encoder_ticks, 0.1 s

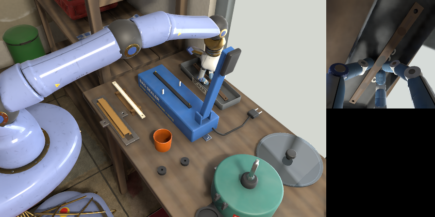R joints 6 72 11 38 -6 61 3, 747 -11 824, 16 9 -98, 99 -8 15, 14, tips 0 -22 147, 9 6 146, -10 6 146. Torso joints 518. Base. Camera 112 -604 1562, 39 56 -73, 82 -57 0
2121,2873,2173,2477,1985,2746,2077,14,0,-22,147,9,6,146,-10,6,146,518,0,0,2048

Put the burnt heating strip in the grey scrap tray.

2121,2872,2173,2476,1985,2747,2077,18,0,-24,147,11,7,146,-13,7,146,518,0,0,2048
